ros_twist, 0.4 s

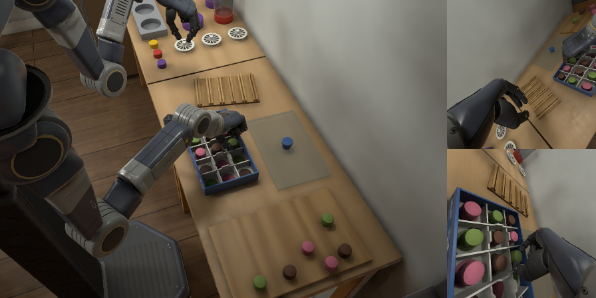R 462 46 39, 29 -16 -94, 62 78 6, 14, tips 16 27 123, 15 69 125, 7 44 71, -10 41 63, -22 39 57. L 399 326 211, 0 0 -100, -94 33 0, 13, tips 15 -33 124, 24 -61 126, 6 -61 126, -10 -40 66, -22 -39 59. Base. Camera 249 -578 852, 18 59 -79, 96 -29 0

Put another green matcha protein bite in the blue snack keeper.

right_twist: {linear: {x: 0.040, y: -0.076, z: 0.092}, angular: {x: 0.00, y: 0.00, z: -0.51}}
right_gripper: {position: 0.019}
right_thumb: {thumb_x: 0.001, thumb_y: 0.000, thumb_z: 0.001}
right_index: {index_x: 0.001, index_y: 0.004, index_z: 0.003}
right_middle: {middle_x: 0.000, middle_y: 0.000, middle_z: 0.005}
right_ring: {ring_x: 0.000, ring_y: 0.000, ring_z: 0.000}
right_little: {little_x: 0.000, little_y: 0.000, little_z: 0.000}
left_twist: {linear: {x: 0.000, y: -0.001, z: 0.000}, angular: {x: 0.00, y: 0.00, z: 0.00}}
left_gripper: {position: 0.013}
left_thumb: {thumb_x: 0.000, thumb_y: 0.000, thumb_z: 0.000}
left_index: {index_x: 0.000, index_y: 0.000, index_z: 0.000}
left_middle: {middle_x: 0.000, middle_y: 0.000, middle_z: 0.000}
left_ring: {ring_x: 0.000, ring_y: 0.000, ring_z: 0.000}
left_little: {little_x: 0.000, little_y: 0.000, little_z: 0.000}
cmd_vel: {linear: {x: 0.000, y: 0.000}, angular: {z: 0.000}}
